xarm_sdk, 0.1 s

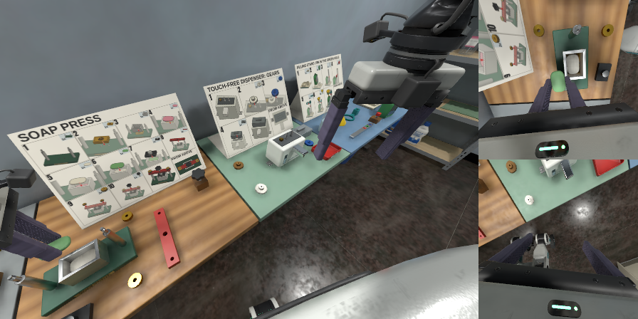R 321 -330 1046, 0 0 -100, -28 -96 0, 128. L 400 348 874, 1 1 -100, -92 -38 -1, 35. Base. Camera 148 -25 1276, 68 -22 -70, -30 -95 0
right.set_servo_cartesian([320.9, -330.5, 1046.1, 180.0, 0.1, -16.4])
right.set_gripper_position(850)
left.set_servo_cartesian([399.5, 348.0, 873.7, -179.5, 0.3, -67.5])
left.set_gripper_position(231)
base.move(0.0, 0.0, 0.0)

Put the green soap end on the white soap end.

right.set_servo_cartesian([321.1, -330.3, 1046.8, 180.0, 0.0, -16.3])
left.set_servo_cartesian([375.4, 315.0, 877.7, -180.2, 0.2, -68.9])
left.set_gripper_position(214)
base.move(0.0, 0.1, 0.0)
